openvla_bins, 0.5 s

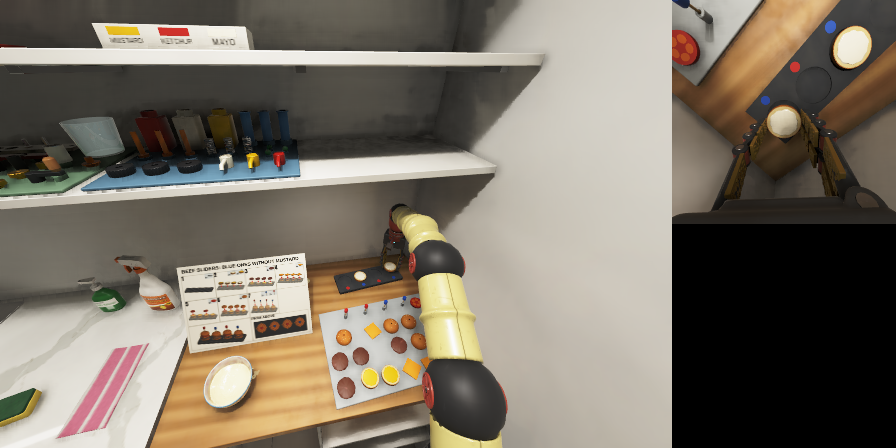R 255 187 1046, 0 82 57, -88 -27 40, 55. Base. Camera 807, 0 -82 -57

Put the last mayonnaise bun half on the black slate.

128 130 130 128 128 128 99 128 128 128
